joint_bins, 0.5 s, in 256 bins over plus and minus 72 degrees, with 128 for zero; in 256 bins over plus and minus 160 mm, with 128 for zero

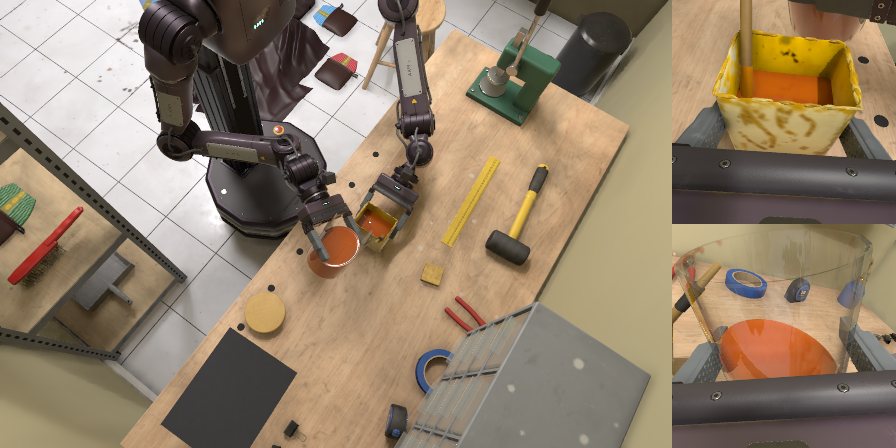R joints -4 19 -21 111 50 -28 -24, 580 -318 144, 89 -44 -16, -33 -83 44, 99. L joints 77 -1 -127 45 15 36 -90, 601 -188 56, 3 -90 -43, -100 -3 0, 91. Torso joints 789. Camera 729 -612 1157, -18 31 -93, 81 58 3

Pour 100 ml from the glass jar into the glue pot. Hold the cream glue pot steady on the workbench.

122 138 156 116 85 134 193 204 128 128 128 128 128 128 128 190 129
